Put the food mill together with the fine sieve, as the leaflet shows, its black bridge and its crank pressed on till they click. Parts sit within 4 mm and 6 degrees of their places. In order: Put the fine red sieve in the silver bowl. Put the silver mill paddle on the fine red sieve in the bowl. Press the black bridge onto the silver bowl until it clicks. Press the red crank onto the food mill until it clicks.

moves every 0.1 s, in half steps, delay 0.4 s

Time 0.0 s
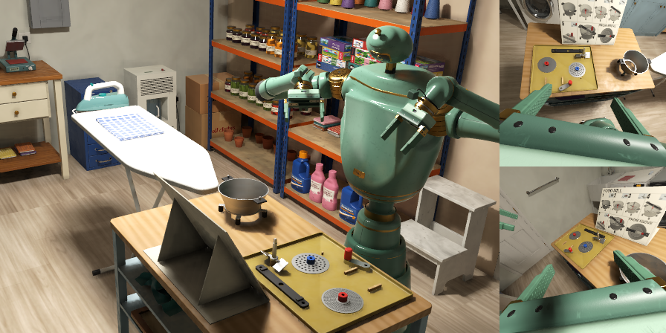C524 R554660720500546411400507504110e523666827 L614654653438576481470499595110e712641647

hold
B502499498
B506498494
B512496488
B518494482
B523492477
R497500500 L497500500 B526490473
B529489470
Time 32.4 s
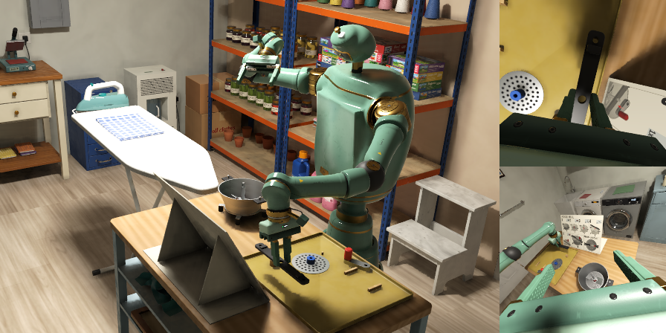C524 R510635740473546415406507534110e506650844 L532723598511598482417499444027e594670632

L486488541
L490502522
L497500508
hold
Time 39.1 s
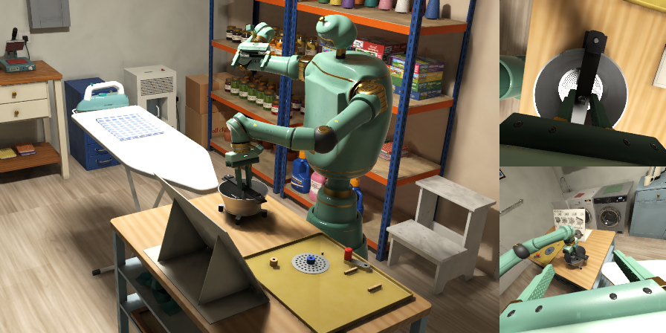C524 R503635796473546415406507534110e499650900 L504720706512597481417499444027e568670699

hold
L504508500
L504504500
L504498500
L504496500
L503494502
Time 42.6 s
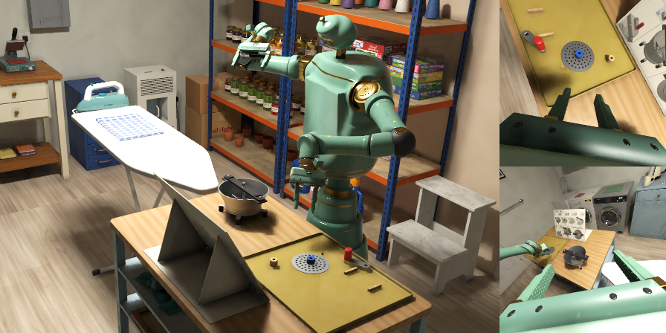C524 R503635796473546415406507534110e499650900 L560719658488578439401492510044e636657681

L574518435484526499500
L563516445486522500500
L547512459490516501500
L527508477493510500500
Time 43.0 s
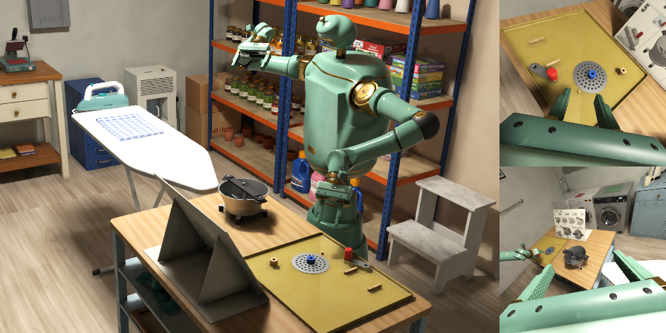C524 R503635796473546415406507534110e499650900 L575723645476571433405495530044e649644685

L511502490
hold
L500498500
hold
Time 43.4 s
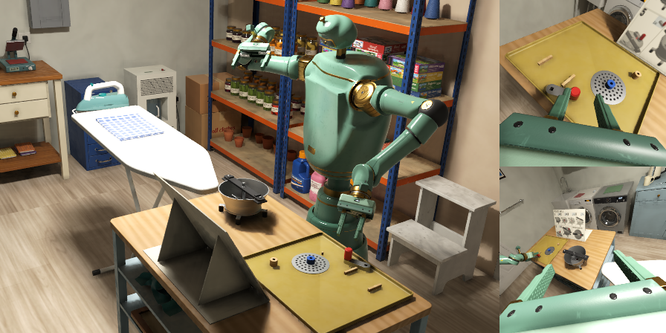C524 R503635796473546415406507534110e499650900 L587726635466564431410500544044e653639687

hold
L500516493500500500505
L497532486
L496544481
L496546481500500500497
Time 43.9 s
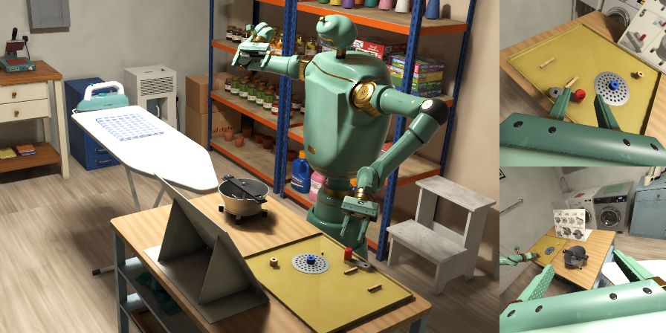C524 R503635796473546415406507534110e499650900 L587726635466564431410500544044e653639688

L497540486
L498530492
L498516496
hold
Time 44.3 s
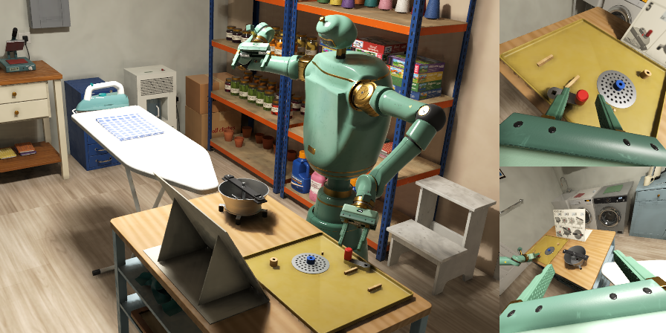C524 R503635796473546415406507534110e499650900 L586736631466564431410500544046e649645685

hold
L502498501
hold
hold
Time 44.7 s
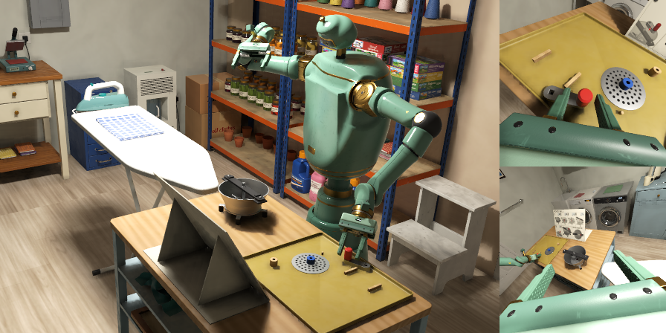C524 R503635796473546415406507534110e499650900 L586739630466564431410500544046e647648684

L500498500500500500460
L500498500500500500460
L502500501500500500460
L502500501500500500490
L502498501500500500490
L500482500500500500490
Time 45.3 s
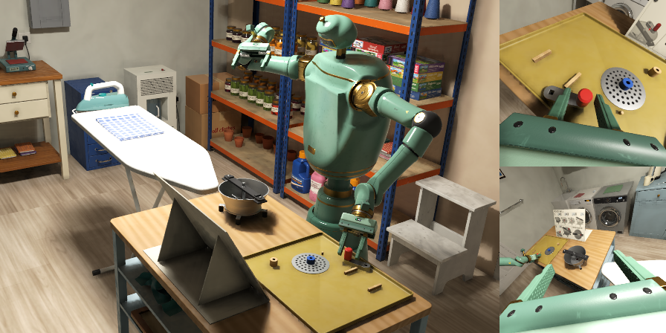C524 R503635796473546415406507534110e499650900 L586738630466564431410500544023e648648684

L499462497
L498446499
L497442501
L497448501
L499460502
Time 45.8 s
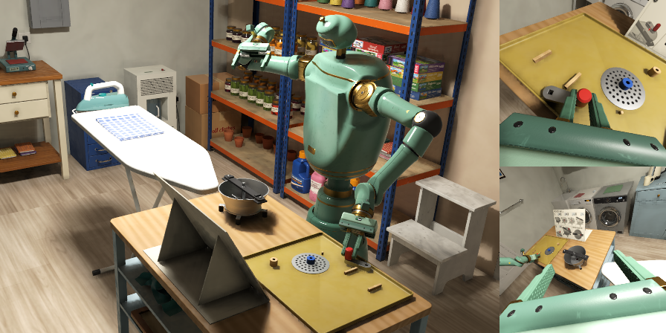C524 R503635796473546415406507534110e499650900 L586735629466564431410500544023e649646685

L500478500
L500492500
hold
hold
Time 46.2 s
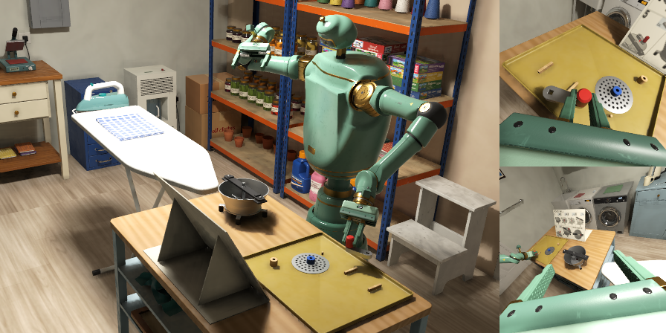C524 R503635796473546415406507534110e499650900 L585725630466564431410500544023e652639687

L483488515500502500500
L464476534500506500500
L444464555500508500500
L431458568500510500500
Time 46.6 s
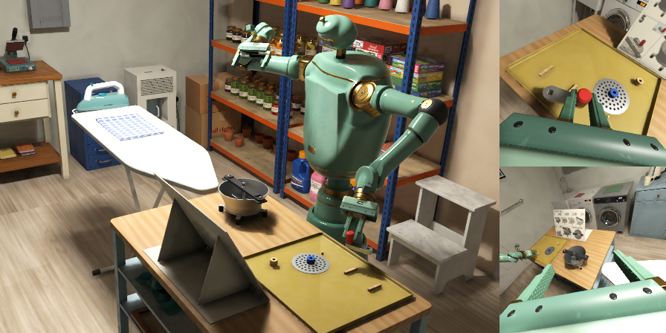C524 R503635796473546415406507534110e499650900 L585724630466564431410500544023e652639687

L423462577500510500500e493518493
L425468578500510500500e488532490
L421472580499510502500
L423474581502510501500
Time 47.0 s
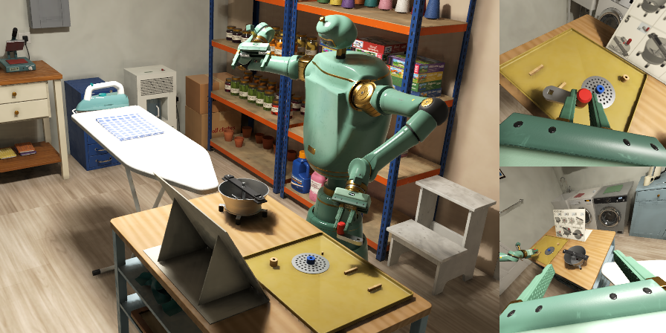C524 R503635796473546415406507534110e499650900 L575717640463564433413500549023e651638687

L420474582502510501500
L421478580500512500500
L420482578499512502500
L417484580499510502500
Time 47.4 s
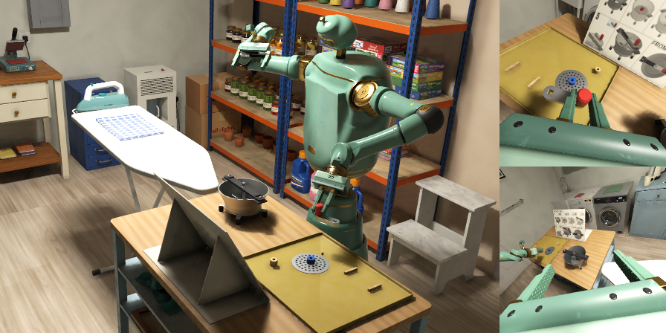C524 R503635796473546415406507534110e499650900 L559711656458564436416500555023e647646684

L417484580500510500500
L415486583500510500500
L417488583500510500500
L420488582499510502500
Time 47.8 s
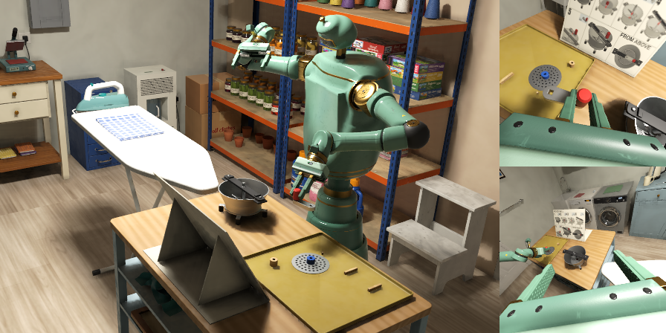C524 R503635796473546415406507534110e499650900 L542707673453564439421500561023e634660681

L420492582499510502500
L419496584500510500500e397542532
L419500584500510500500e398534538
L418500581499510502500
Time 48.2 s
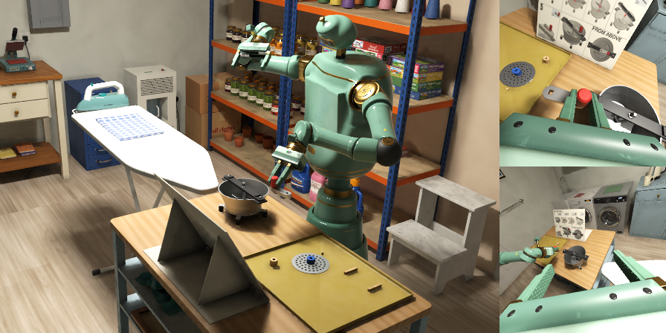C524 R503635796473546415406507534110e499650900 L522704692448564443426500567023e613675682

L422504576499510502500
L429508568500510500500
L446512551500508500500
L466512535502506501500
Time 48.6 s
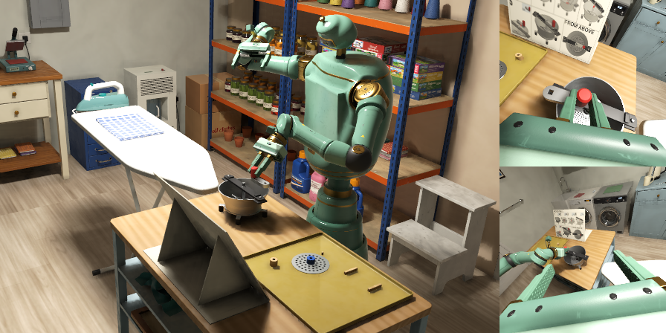C524 R503635796473546415406507534110e499650900 L507705707445564446430500572023e592683690

L485506516
hold
hold
hold
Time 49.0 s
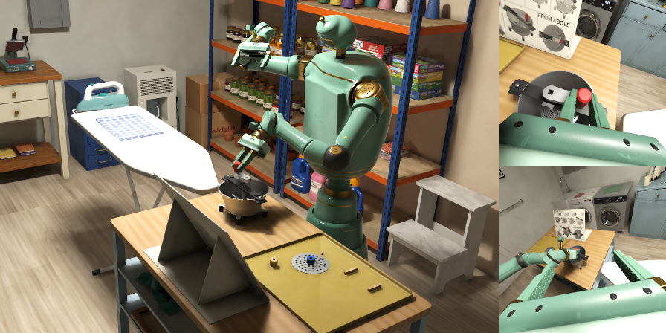C524 R503635796473546415406507534110e499650900 L495707718442564449434500575023e579686698

L500500500
hold
hold
L502498501
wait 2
L501508498
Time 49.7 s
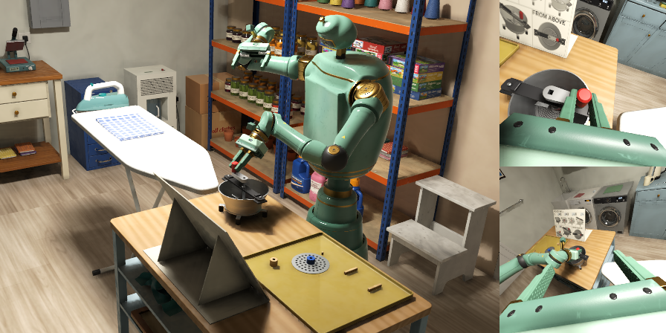C524 R503635796473546415406507534110e499650900 L494707718442564450434500576023e579686699

L501514498
L501516498
L502512501
L502512501500500500500
L500510500
hold
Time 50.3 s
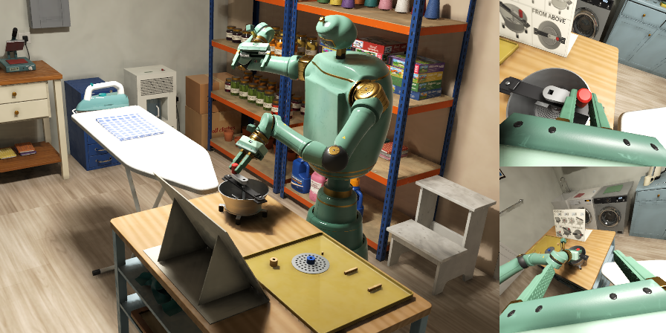C524 R503635796473546415406507534110e499650900 L494709718442564449434500576023e579687699

hold
hold
L499508502
L498508503
hold
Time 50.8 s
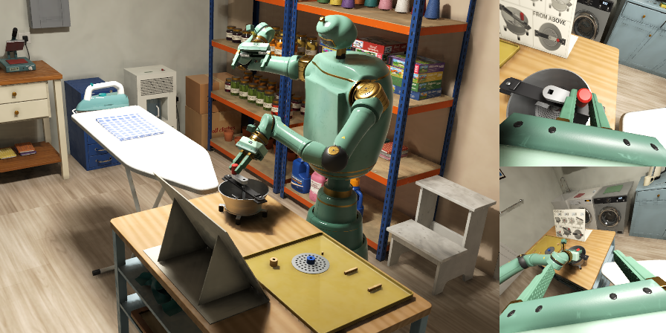C524 R503635797473546415406507534110e499650900 L494709718442563448434502575023e579687699

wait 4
L499498502
L496490502
L497488501
hold
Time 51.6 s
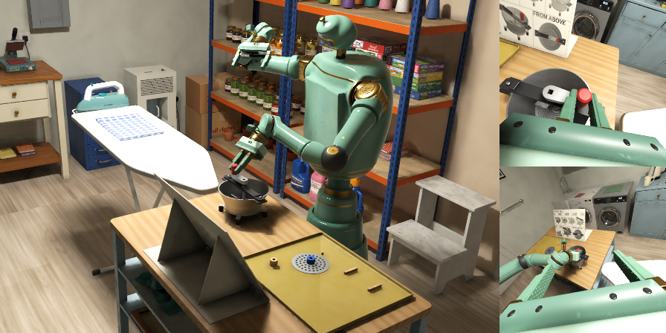C524 R503635796473546415406507534110e499650900 L494709719442563448434502575023e579687700

hold
hold
hold
hold
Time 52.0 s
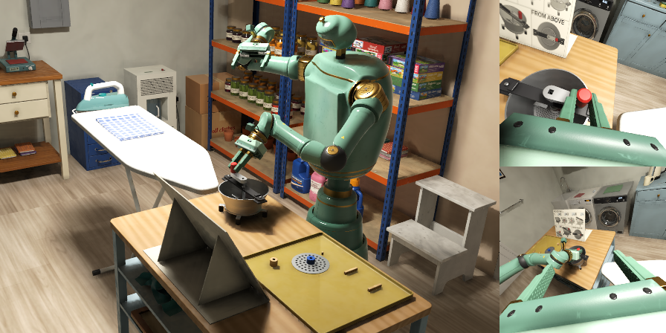C524 R503635796473546415406507534110e499650900 L493708719442564449434500576023e578686699

hold
L501502498501496503500
L500508496501494503500
L501512498499494502500
L500512500
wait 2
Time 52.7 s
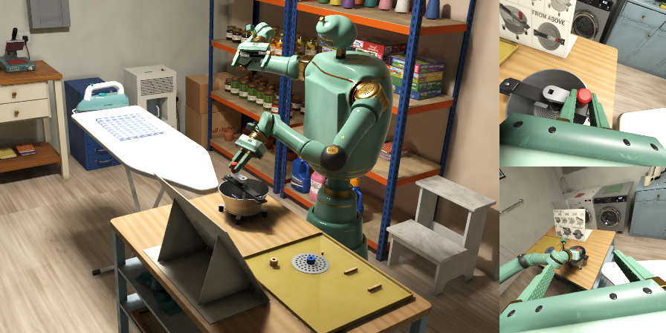C524 R503635796473546415406507534110e499650900 L493708718442563448433499574023e579687700

hold
hold
hold
L502510501
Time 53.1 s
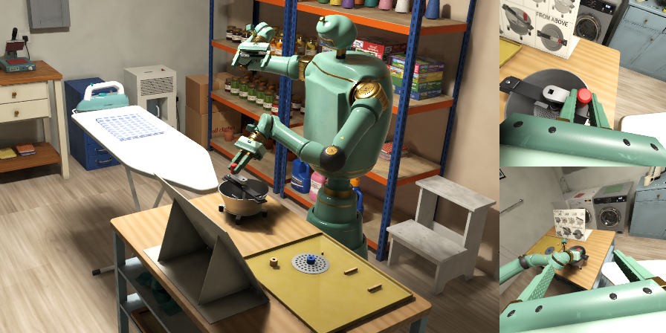C524 R503635797473546415406507534110e499650900 L493709718443562446432501573022e578688701

L503510502
hold
hold
hold
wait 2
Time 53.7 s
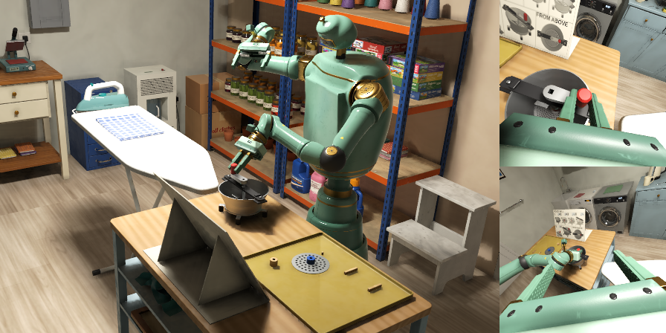C524 R503635797473546415406507534110e499650900 L494709719443562446432500573022e578688701

L501496498
L501488498
L501486498
hold
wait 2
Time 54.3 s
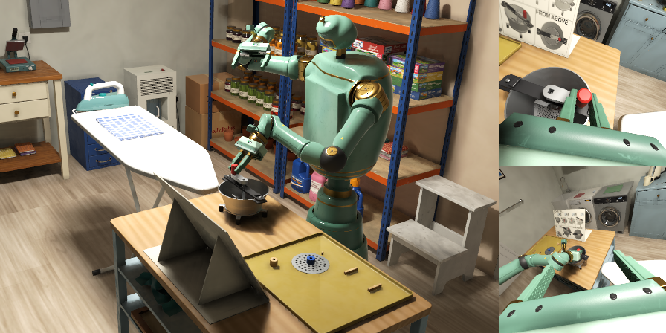C524 R503635796473546415406507534110e499650900 L494709718443563447432499573023e578688700

L500500500
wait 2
L499504502502498501500
L497510501502496501500
L497512501
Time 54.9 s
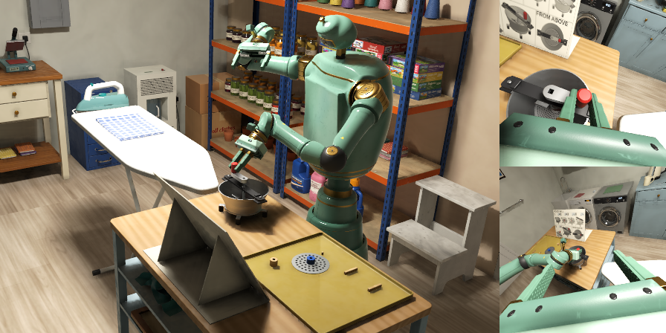C524 R503635796473546415406507534110e499650900 L494708718443563447432499573023e578687700

L500510500
L500510500
hold
hold
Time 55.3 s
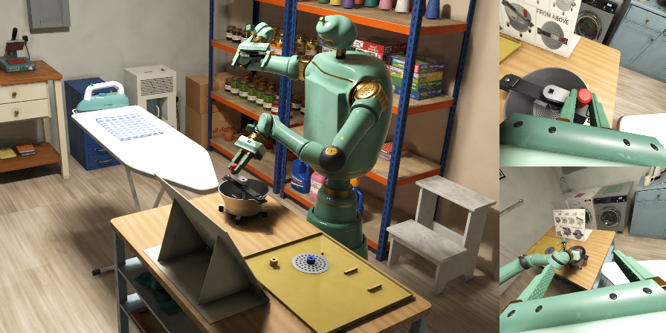C524 R503635797473546415406507534110e499650900 L493709719444563446430499572023e578688701

hold
hold
L498506499
L498512499
L500516500500500500490
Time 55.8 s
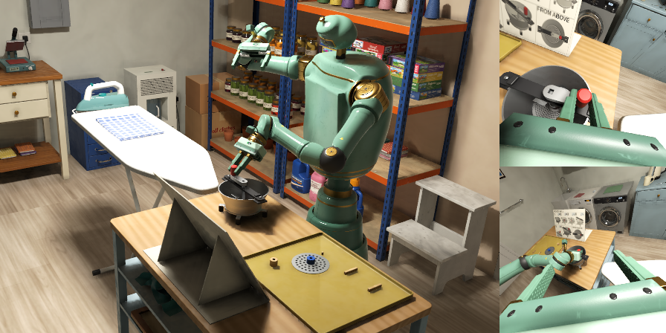C524 R503635796473546415406507534110e499650900 L493710719444563446430499572023e578688701

L500514500499500502490
L500514500500502500490
L498512499
L498506499
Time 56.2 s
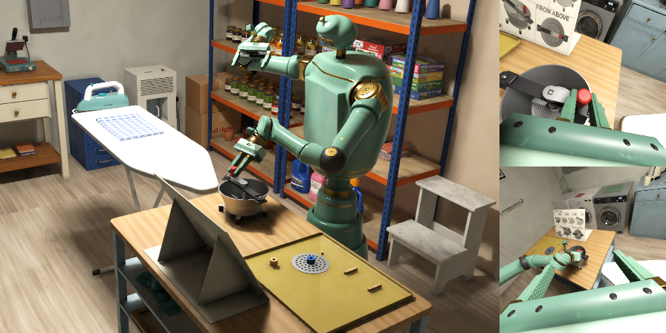C524 R503635797473546415406507534110e499650900 L493712718444563446430499571023e578689701

L498500499
L498494499503500502500
L500488500
hold
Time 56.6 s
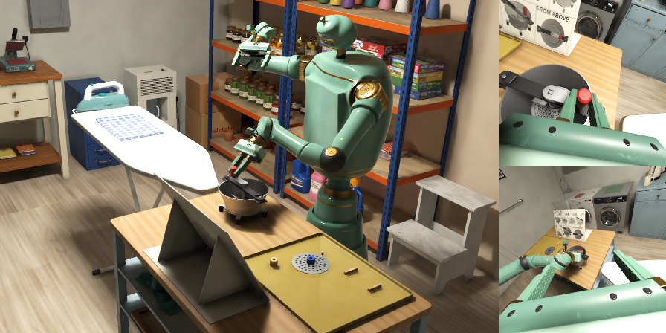C524 R503635797473546415406507534110e499650900 L493712719444563446430500572023e578689701

hold
hold
hold
hold
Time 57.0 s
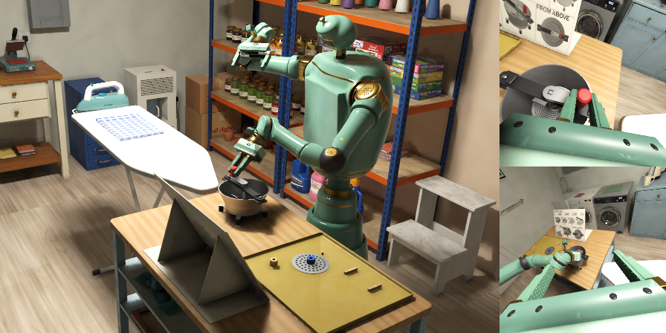C524 R503635796473546415406507534110e499650900 L493711718444563447430499572023e578689701

L499502502
L499506502
L499506502
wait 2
L500500500501502503540
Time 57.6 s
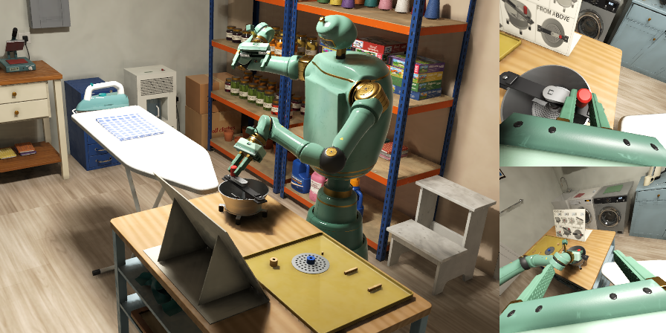C524 R503635796473546415406507534110e499650900 L493711718444563446430499572023e578689701

L500500500501502503540
L500500500502500501540
L502500501500500500515
hold
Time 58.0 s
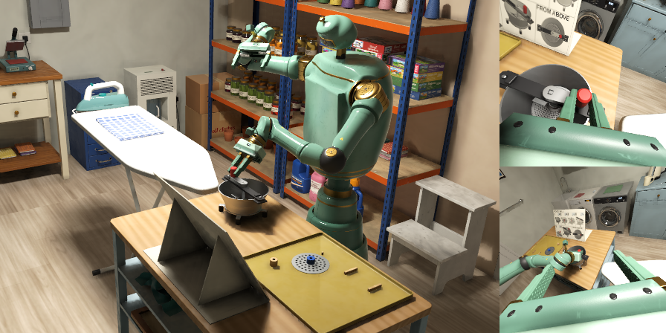C524 R503635796473546415406507534110e499650900 L493712718443563447430499572040e578689701

hold
L503486502
L509460508
L524434518
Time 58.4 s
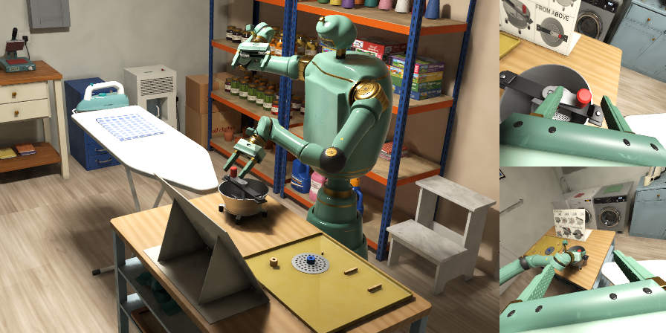C524 R503635796473546415406507534110e499650900 L493712718443563447430499572070e578689701

L544416528
L557414533e486496508
L562416537e478464493
L552430533e475424475
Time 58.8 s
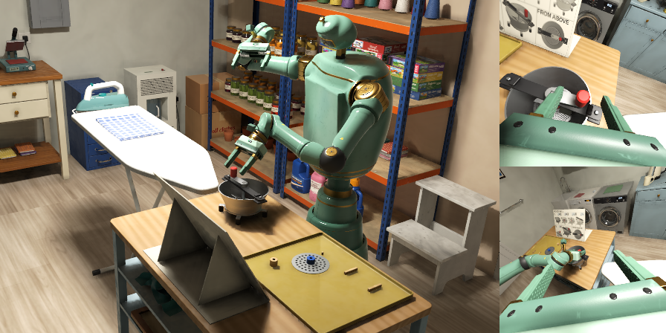C524 R503635796473546415406507534110e499650900 L495705720443563447431498572070e577688701

L540450523e478400467
L526472512e487416473
hold
L504498500
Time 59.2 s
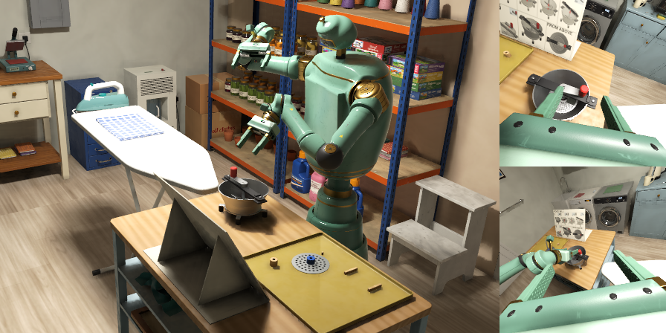C524 R503635796473546415406507534110e499650900 L508687728442562447431498572070e574681699

hold
hold
hold
hold
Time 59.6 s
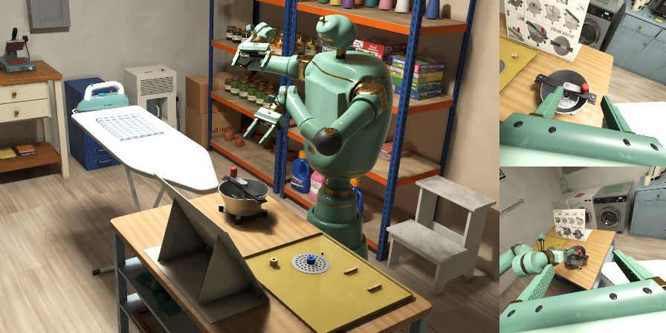C524 R503635796473546415406507534110e499650900 L510685729443563447431498572070e572670696

hold
L500498500
hold
hold
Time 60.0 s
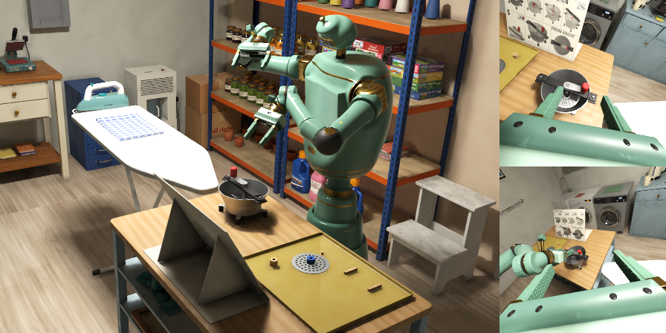C524 R503635796473546415406507534110e499650900 L510685729443563447431499572070e572670696

hold
hold
hold
hold
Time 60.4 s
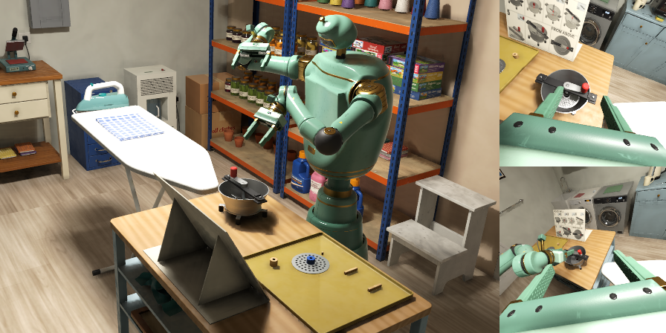C524 R503635796473546415406507534110e499650900 L510684729443563447431499572070e572670696

done
